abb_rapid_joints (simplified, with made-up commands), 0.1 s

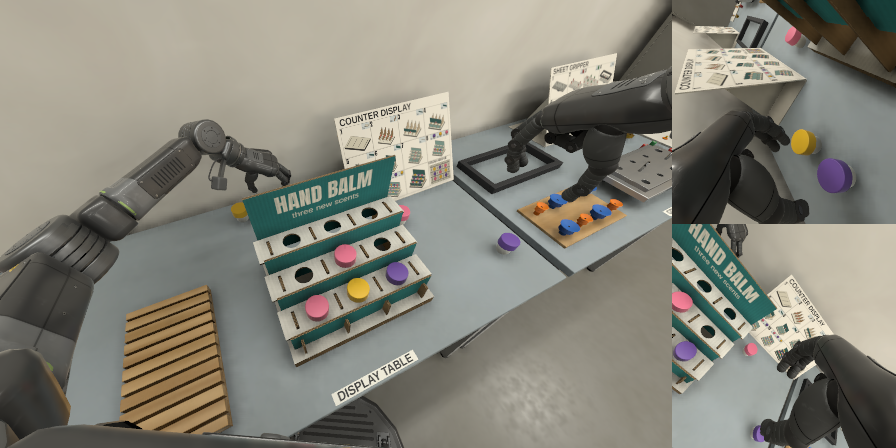R joints 100 69 -59 128 91 -91 23, 360 -250 1258, 13 -18 -98, 83 55 1, 57, tips 15 11 124, 24 82 125, 7 83 125, -10 40 66, -21 39 60. L joints 64 39 -57 69 86 -61 -59, 614 229 993, 28 9 -96, -31 95 0, 66, tips 15 -6 124, 24 -87 125, 6 -87 125, -10 -40 66, -21 -39 60. Torso joints 384. Base. Head 4 49. Camera 71 5 1473, 66 4 -75, 7 -100 0
T_ROB_R: MoveAbsJ [100.5,68.6,-59.0,127.9,91.4,-90.9,22.8], v10, fine, tool0;
T_ROB_R: g_MoveTo 56.9;
T_ROB_R: Set_thumb [15.2,10.7,124.4];
T_ROB_R: Set_index [24.0,82.3,125.2];
T_ROB_R: Set_middle [6.6,83.0,125.3];
T_ROB_R: Set_ring [-9.8,40.2,65.6];
T_ROB_R: Set_little [-21.5,38.8,59.8];
T_ROB_L: MoveAbsJ [64.0,38.7,-57.0,68.8,85.6,-61.5,-59.0], v10, fine, tool0;
T_ROB_L: g_MoveTo 65.7;
T_ROB_L: Set_thumb [14.9,-6.5,124.4];
T_ROB_L: Set_index [24.1,-86.8,125.4];
T_ROB_L: Set_middle [6.4,-87.4,125.4];
T_ROB_L: Set_ring [-9.7,-40.1,65.8];
T_ROB_L: Set_little [-21.5,-38.6,59.9];
Set_torso [383.9];
Set_base [0.0,0.0,0.0];
Set_head [3.8,48.8];

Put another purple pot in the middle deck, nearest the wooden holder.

T_ROB_R: Set_thumb [15.1,10.6,124.4];
T_ROB_R: Set_index [23.9,82.2,125.2];
T_ROB_R: Set_middle [6.6,83.2,125.3];
T_ROB_R: Set_little [-21.3,38.7,59.9];
T_ROB_L: MoveAbsJ [60.3,37.1,-56.7,65.1,85.2,-57.7,-63.3], v300, fine, tool0;
T_ROB_L: g_MoveTo 66.0;
T_ROB_L: Set_thumb [15.0,-6.1,124.3];
T_ROB_L: Set_index [24.1,-87.0,125.3];
T_ROB_L: Set_middle [6.4,-87.6,125.4];
T_ROB_L: Set_ring [-9.7,-40.2,65.4];
T_ROB_L: Set_little [-21.3,-38.6,59.9];
Set_base [0.0,0.1,0.0];
Set_head [3.9,48.8];
